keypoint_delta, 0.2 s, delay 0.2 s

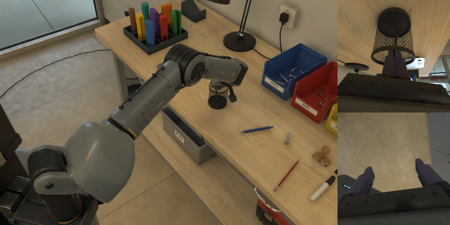R -17 674 164, 3 100 6, 46 4 -89, 94. L 168 956 1085, -14 83 54, -99 -8 -13, 5. Base. Camera 1046, -3 71 70, 100 4 0

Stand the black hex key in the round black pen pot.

R500500500 L501508498484500498515502501 B500500500
